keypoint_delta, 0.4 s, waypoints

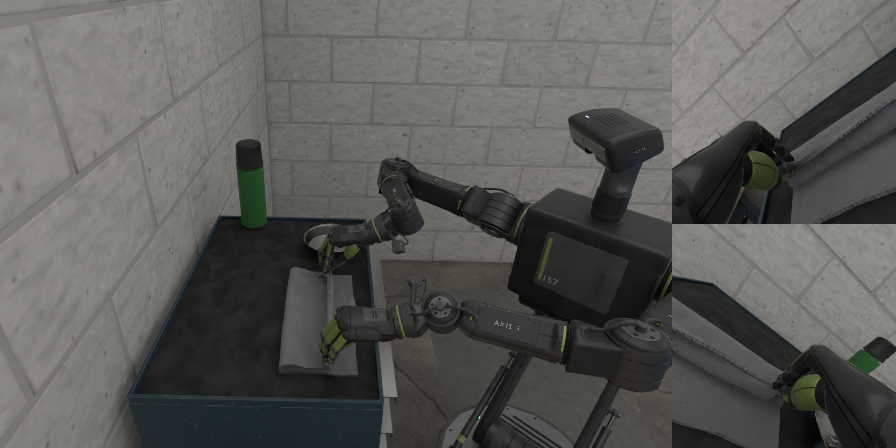R -4 621 882, -42 91 0, -91 -42 1, 0, tips 11 46 124, 23 51 126, 7 53 127, -13 47 122, -28 49 109. L 0 619 619, -56 83 1, 83 56 0, 0, tips 16 -40 125, 22 -55 127, 1 -50 127, -13 -47 122, -28 -49 109. Camera 673, 1 49 87, 100 -2 0

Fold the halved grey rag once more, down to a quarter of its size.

R478461498510504499509506500t509533481i496479490m498487493l500500500 L490469498485492500487490500t504464481i497523489m504513493l500500500
